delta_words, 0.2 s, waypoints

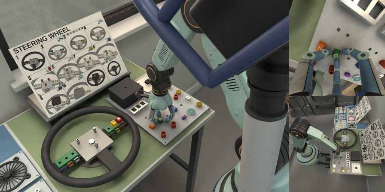R 28 806 735, 0 100 0, 72 0 69, 30, tips 0 -23 146, 20 12 146, -20 12 146. Base. Camera 823, -3 68 74, 100 5 0

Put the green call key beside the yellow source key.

R left 1 near 2 close 10t500502499i496498499m504498499 B500500500
